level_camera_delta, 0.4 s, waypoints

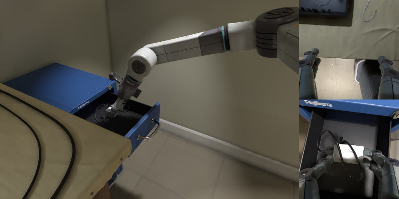R -115 456 635, -42 89 17, 32 -3 95, 62, tips 0 -42 146, 12 39 147, -12 36 147. L -332 221 -184, 0 100 0, 49 0 87, 126, tips 0 75 145, 12 -74 147, -12 -74 147. Camera 1043, 1 55 84, 100 -3 0

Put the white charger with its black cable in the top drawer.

R499506500500500500485t500511499i500487499m500494499 L500500500500500500500
